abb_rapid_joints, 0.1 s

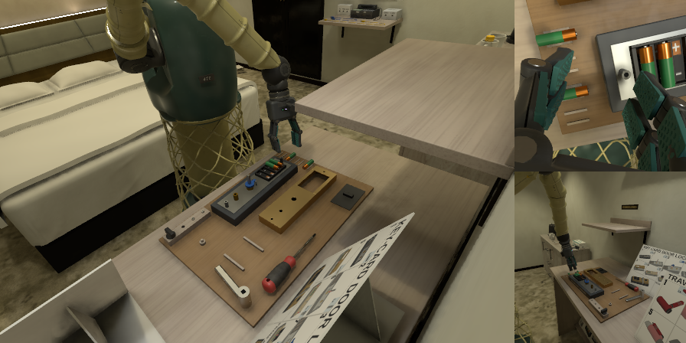R joints 131 0 48 118 -81 -44 109, 582 128 99, 26 -3 -96, -8 -100 1, 61. Torso joints 604. Base. Camera 1304 -265 620, -74 29 -61, 42 90 -9
MoveAbsJ [130.7,-0.2,48.2,118.4,-81.5,-44.3,109.3], vmax, fine, tool0;
g_MoveTo 60.7;
Set_torso [604.4];
Set_base [0.0,0.0,0.0];

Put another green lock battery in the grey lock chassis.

MoveAbsJ [128.3,-0.2,49.1,118.7,-86.1,-40.6,96.0], vmax, fine, tool0;
Set_torso [605.3];
Set_base [0.1,0.0,0.0];
